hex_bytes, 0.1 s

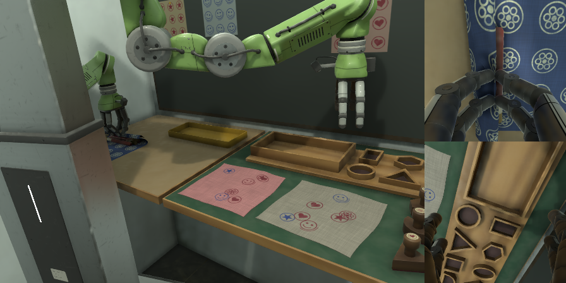R 319 251 769, 0 100 0, 28 0 96, 126, tips 18 -74 147, 18 74 147, -18 74 147, -18 -74 147. L -395 353 1123, 0 100 0, -62 0 -78, 0, tips 19 6 148, 18 -9 148, -18 -7 148, -18 7 148. Base. Camera 398, -4 35 93, 100 10 0

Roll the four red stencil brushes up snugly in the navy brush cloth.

8008008008008008000008008008008008008008008008008008008008087FF7F8800800800FFF800800800800800800800800800800800800800800800
